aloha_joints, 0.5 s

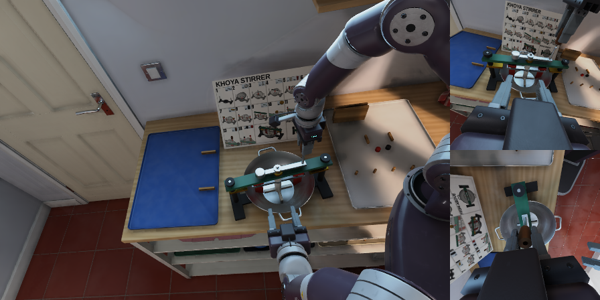R joints 28 9 37 106 0 28 126, 344 -342 265, 0 0 -100, -44 90 0, 27. L joints -26 12 84 71 -50 -58 11, 381 -131 228, 29 -87 -40, -95 -32 0, 51. Torso joints 906. Base. Camera 339 147 937, 29 -52 -80, -95 -26 -18
[-0.456, 0.213, 1.458, 1.241, -0.880, -1.007, 0.191, 0.54, 0.492, 0.160, 0.640, 1.851, -0.005, 0.491, 2.194, 0.29, 0.906, 0.000, 0.000, 0.000]

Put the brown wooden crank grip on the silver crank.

[-0.456, 0.213, 1.458, 1.241, -0.880, -1.007, 0.191, 0.54, 0.492, 0.177, 0.652, 1.845, -0.005, 0.467, 2.194, 0.00, 0.906, 0.000, 0.000, 0.000]
